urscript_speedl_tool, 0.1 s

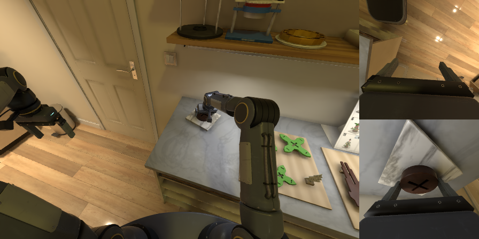R 157 620 660, -3 89 45, -100 0 -6, 95. L -473 418 332, 0 100 0, -100 0 -3, 110. Base. Camera 1521, 0 71 70, 100 0 0

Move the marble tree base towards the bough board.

speedl(in_tool([-0.004, 0.003, -0.004, 0.00, 0.00, 0.00]), a=5) # right
rq_move(57) # right
speedl(in_tool([0.000, 0.000, 0.000, 0.00, 0.00, 0.00]), a=5) # left
rq_move(0) # left
set_base([0.000, 0.000, 0.00])
